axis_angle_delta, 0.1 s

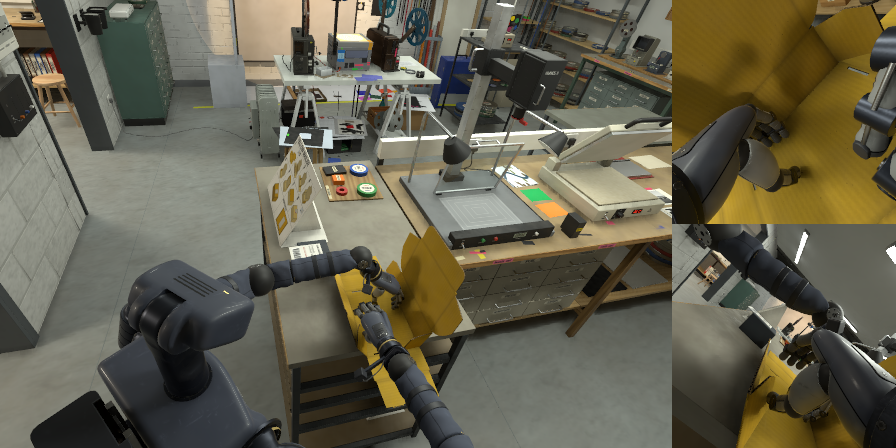R 542 -43 933, 38 54 -75, 26 72 65, 49, tips 15 15 124, 21 79 125, 4 79 125, -12 80 122, -27 82 110. L 692 -34 877, 0 0 -100, -65 76 0, 44, tips 15 -17 124, 21 -76 125, 4 -77 125, -12 -77 122, -27 -79 110. Base. Camera -61 -377 1860, 61 48 -63, 66 -75 8

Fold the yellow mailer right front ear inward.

right position: 1.1 -2.0 0.7; rotation: 0.22 0.51 -0.83 6.0; gripper: 5.0; thumb: 0.0 -0.1 0.1; index: 0.0 0.0 0.0; middle: 0.0 0.0 0.0; ring: 0.0 -0.1 0.0; little: 0.0 -0.1 0.0
left position: 0.0 0.2 -0.6; rotation: 0.52 0.41 0.75 0.1; gripper: 4.8; thumb: 0.0 0.4 0.0; index: 0.0 -0.1 0.0; middle: 0.0 0.1 0.0; ring: 0.0 0.0 0.0; little: 0.0 0.0 0.0
